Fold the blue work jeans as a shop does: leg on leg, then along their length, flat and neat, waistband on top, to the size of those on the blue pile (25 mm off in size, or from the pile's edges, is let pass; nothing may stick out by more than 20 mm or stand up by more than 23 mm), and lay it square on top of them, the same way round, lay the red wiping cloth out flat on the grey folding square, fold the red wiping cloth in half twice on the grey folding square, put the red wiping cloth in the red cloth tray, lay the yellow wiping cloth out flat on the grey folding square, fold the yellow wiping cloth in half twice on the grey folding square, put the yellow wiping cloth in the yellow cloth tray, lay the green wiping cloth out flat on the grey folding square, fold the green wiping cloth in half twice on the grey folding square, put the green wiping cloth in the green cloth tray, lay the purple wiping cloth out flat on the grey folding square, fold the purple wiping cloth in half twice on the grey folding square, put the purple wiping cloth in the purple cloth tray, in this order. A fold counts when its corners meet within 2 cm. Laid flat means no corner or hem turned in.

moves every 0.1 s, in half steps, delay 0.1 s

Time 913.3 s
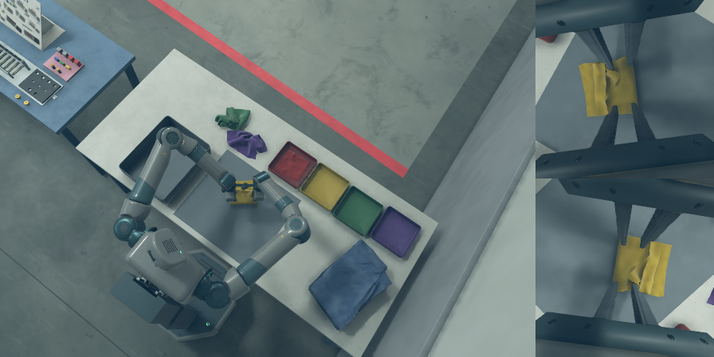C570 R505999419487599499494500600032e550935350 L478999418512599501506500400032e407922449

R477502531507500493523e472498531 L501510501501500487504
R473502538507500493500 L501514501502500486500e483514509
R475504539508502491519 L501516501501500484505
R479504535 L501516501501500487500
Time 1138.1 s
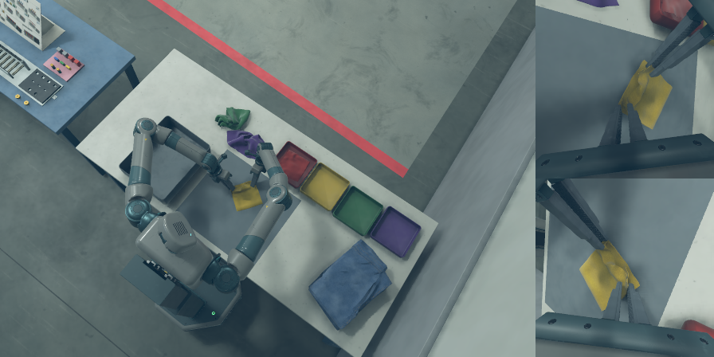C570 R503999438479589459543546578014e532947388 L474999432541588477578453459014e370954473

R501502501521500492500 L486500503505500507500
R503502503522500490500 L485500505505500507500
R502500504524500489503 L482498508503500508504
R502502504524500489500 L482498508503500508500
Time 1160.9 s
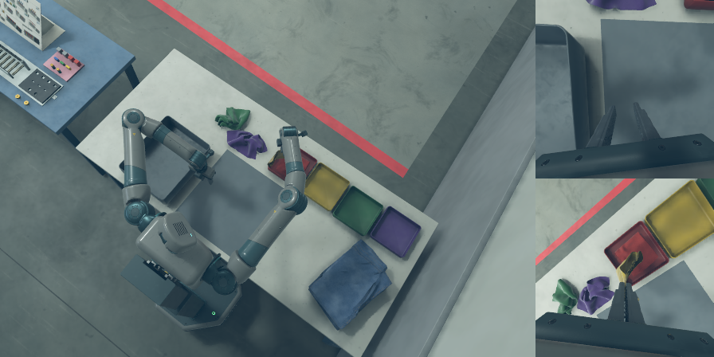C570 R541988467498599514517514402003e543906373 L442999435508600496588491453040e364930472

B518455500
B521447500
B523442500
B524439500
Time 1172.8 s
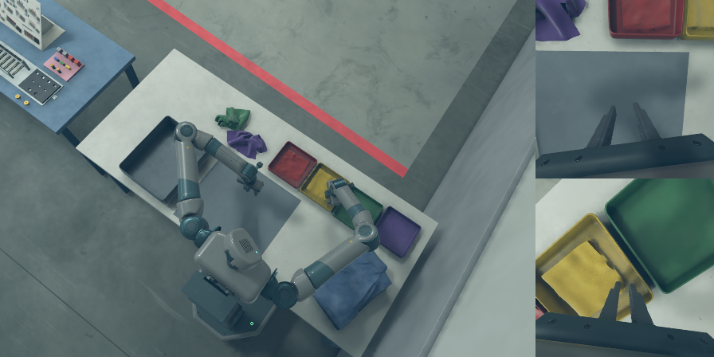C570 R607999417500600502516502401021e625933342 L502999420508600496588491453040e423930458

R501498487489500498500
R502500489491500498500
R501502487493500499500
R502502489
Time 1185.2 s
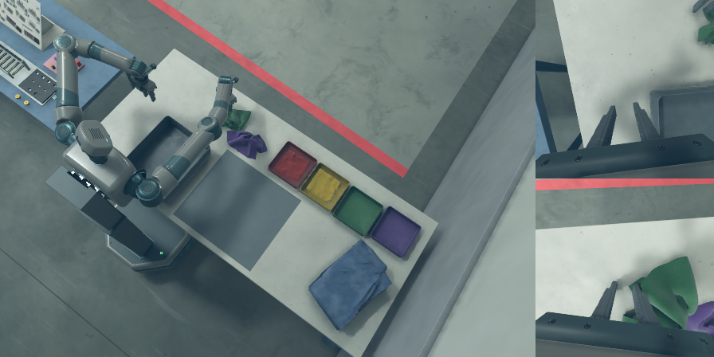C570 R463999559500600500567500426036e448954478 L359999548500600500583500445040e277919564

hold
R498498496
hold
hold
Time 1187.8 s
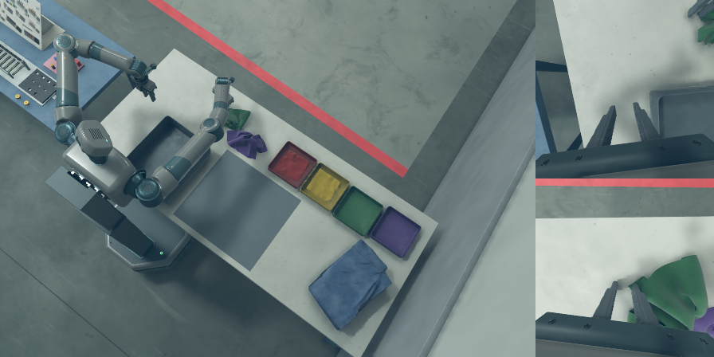C570 R457999560497600503573504431033e451953476 L359999548500600500583500445040e277919564

R477502498501492501500
R483500498501492501500
R489496498499494499500
R494492497497496497500
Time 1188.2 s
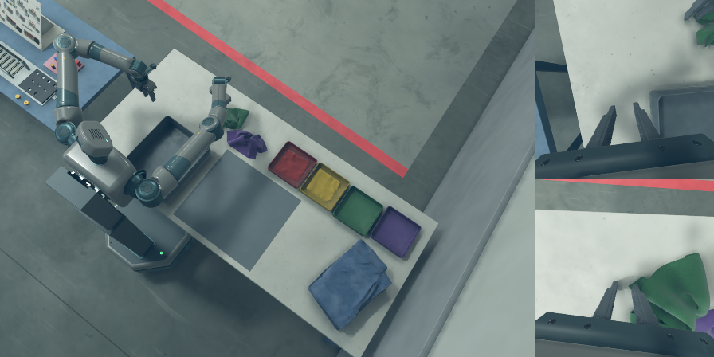C570 R453999560497600503576504435033e450951477 L359999548500600500583500445040e277919564

R497488497496498496500
R500484497497500494500
R500486497
hold
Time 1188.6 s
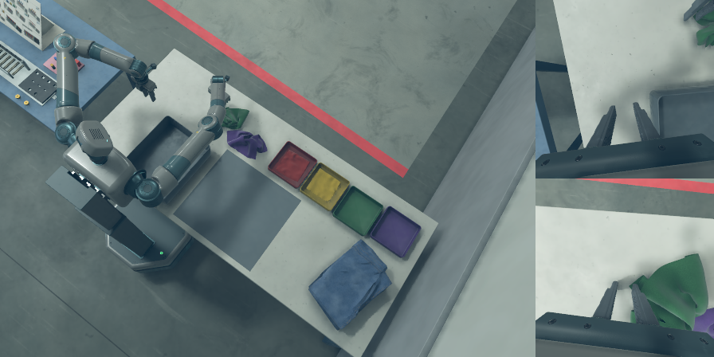C570 R452999560499600501577502436033e449951478 L359999548500600500583500445040e277919564

R500494497499500499500
hold
hold
hold
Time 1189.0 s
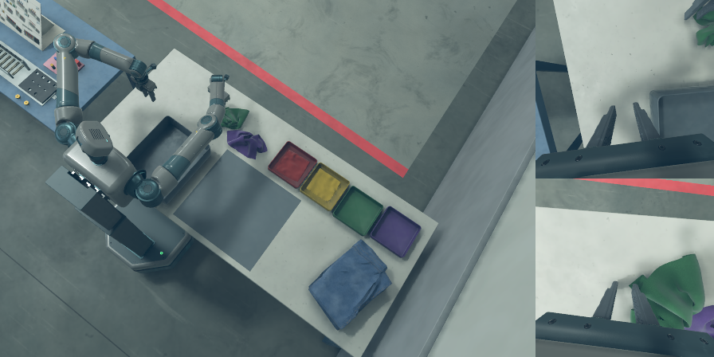C570 R452999560500600500577500436033e448950478 L359999548500600500583500445040e277919564

R503498494500500500493
R504498493499500499486
R508498491497502497500
R509498490497502494493
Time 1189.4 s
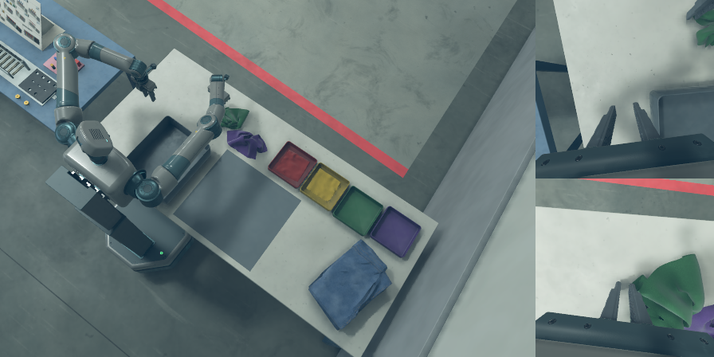C570 R453999560500600500577500436019e448950478 L359999548500600500583500445040e277919564

R514498488497504494500
R515498487497504494496
R515500487497504494500
R514500488495504493500
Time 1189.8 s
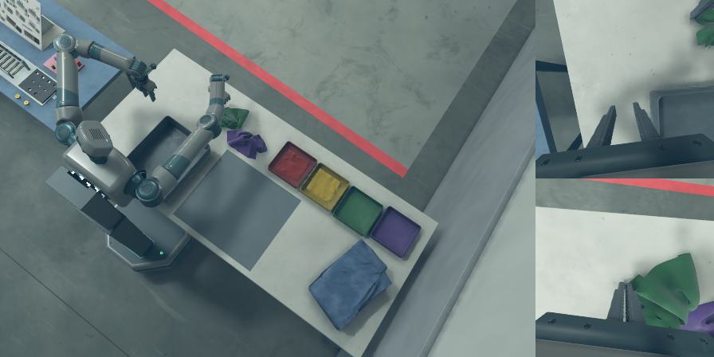C570 R454999559503600498576496435006e448950479 L359999548500600500583500445040e277919564

R511502491
R508502491496502496500
R505506491496500496500
R502508491
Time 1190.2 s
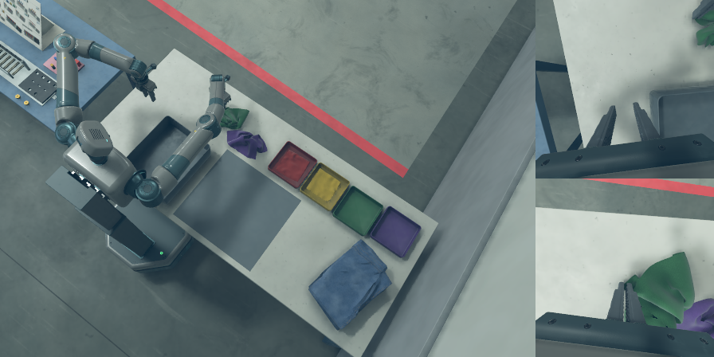C570 R456999558506600496574493434006e447951479 L359999548500600500583500445040e277919564

R501508493497500497500
R503506494498500496504
R503504494
R502500491500500500504
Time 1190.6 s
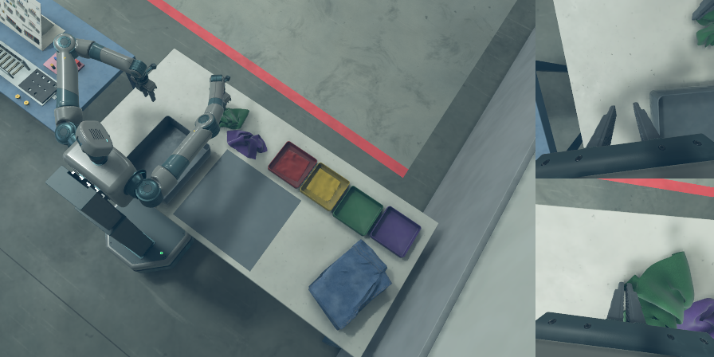C570 R457999557507600494574490434007e445952480 L359999548500600500583500445040e277919564

R502500491
R505500491501500501503
R505502491501500501500
R505502491501500501503
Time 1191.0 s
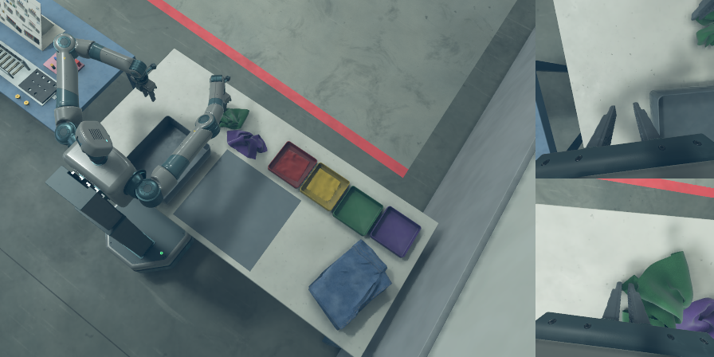C570 R457999557508600494574490434014e446952480 L359999548500600500583500445040e277919564

R505502491
R504502493501500501504
R505502491
R504502493500500500503
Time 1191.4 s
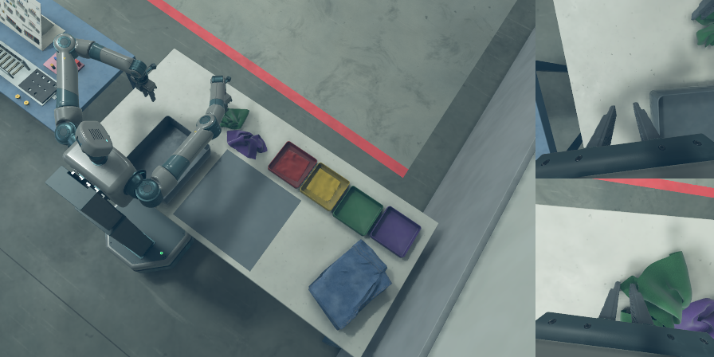C570 R458999556507600495574491434021e447951479 L359999548500600500583500445040e277919564

hold
R503502494
hold
R501502493
hold
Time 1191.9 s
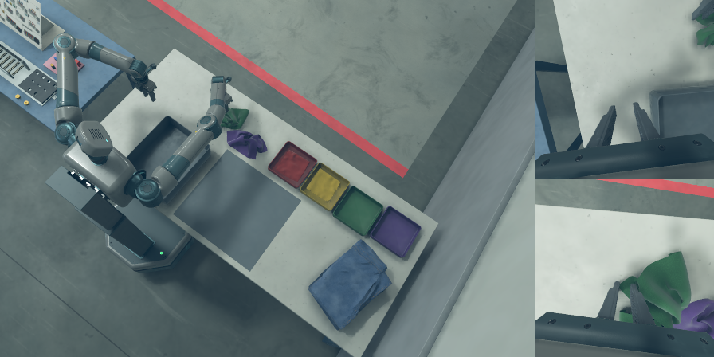C570 R459999556507600495575491434024e448951479 L359999548500600500583500445040e277919564

hold
hold
R501502496503500503500
R503502494505500507500
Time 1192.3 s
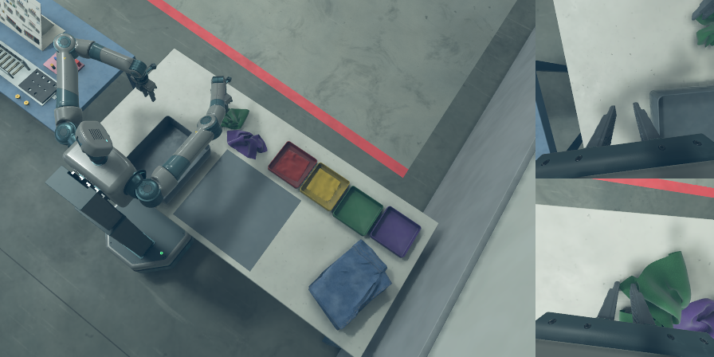C570 R459999556507600495575491434024e448951478 L359999548500600500583500445040e277919564

R503502494509500511500
R503502494512500514500
R501502496513500515500
R498500496512500514504e526504480
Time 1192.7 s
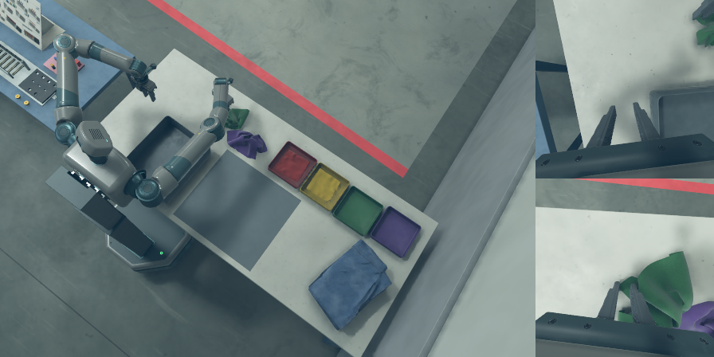C570 R459999556502600499575498434024e452951476 L359999548500600500583500445040e277919564

hold
R497502497503500506504
R494502500
R494504500501500501505
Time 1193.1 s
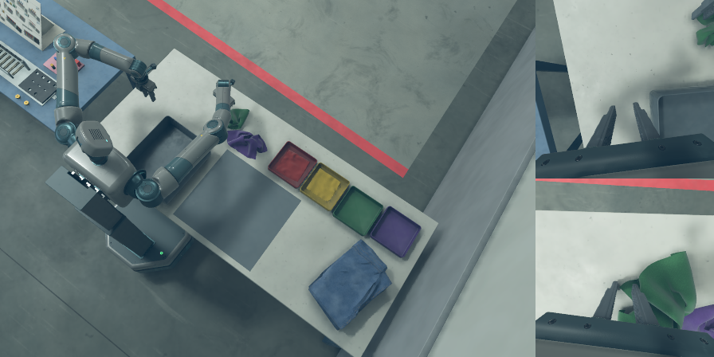C570 R459999556497600503575504434032e456950473 L359999548500600500583500445040e277919564

R493504502
R494504500500500500500
R496504499499500499500
R497506497497500497496
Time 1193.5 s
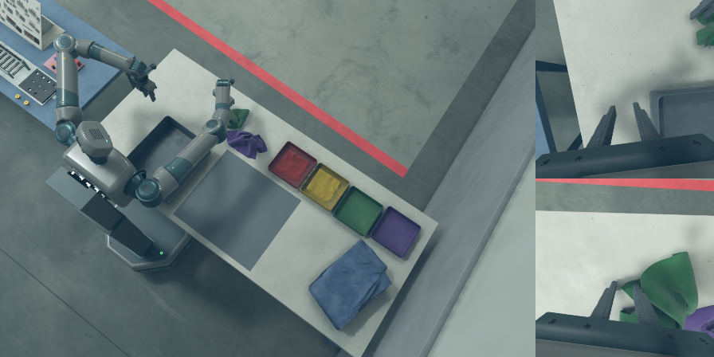C570 R458999556498600503575504434037e455951473 L359999548500600500583500445040e277919564

R498506496494500495500
R498506496494500495500
R498506496494500495500
R500506494496500496495
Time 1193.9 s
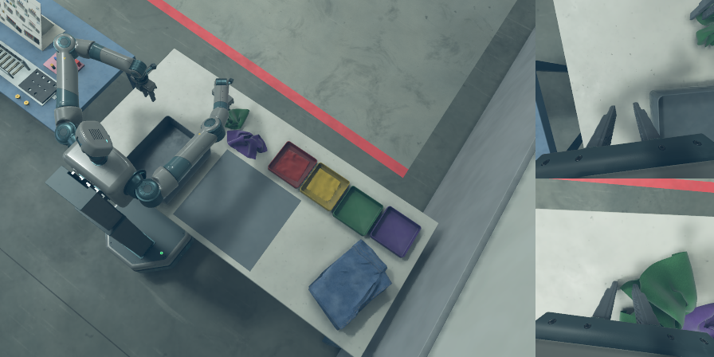C570 R458999556501600500575500434034e452951475 L359999548500600500583500445040e277919564

hold
R501504493500500500497
hold
R502506491501500501497
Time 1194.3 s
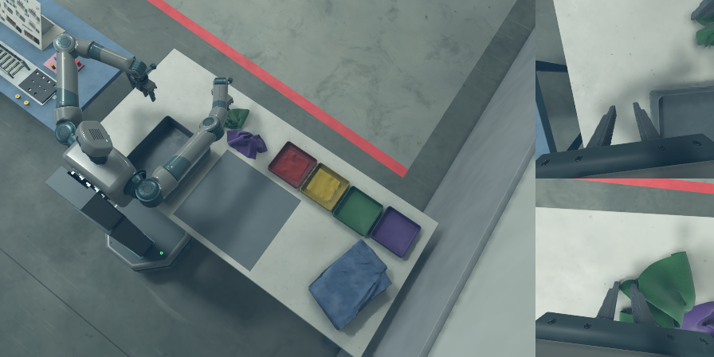C570 R458999556502600499575498434026e451951476 L359999548500600500583500445040e277919564

R504506493
R505506491500500500497
R505506491
R505506491499500501497
